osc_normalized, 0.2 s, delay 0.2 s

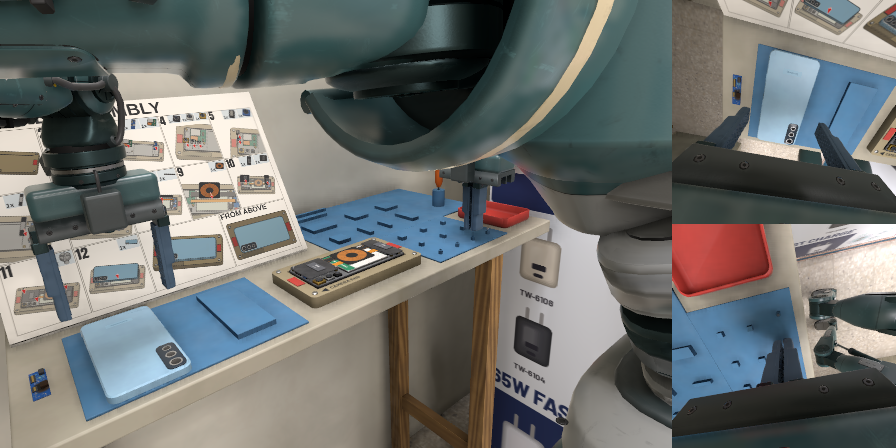R 308 -196 31, 0 0 -100, -100 -1 0, 3. L 362 341 74, 0 0 -100, 1 -100 0, 92. Base. Camera -116 395 271, 77 -56 -31, -60 -80 -6

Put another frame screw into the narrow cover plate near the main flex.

[0.030, 0.064, 0.019, 0.000, 0.000, 0.000, 1.00, 0.000, 0.000, 0.000, 0.000, 0.000, 0.000, -0.66, 0.000, 0.000, 0.000]
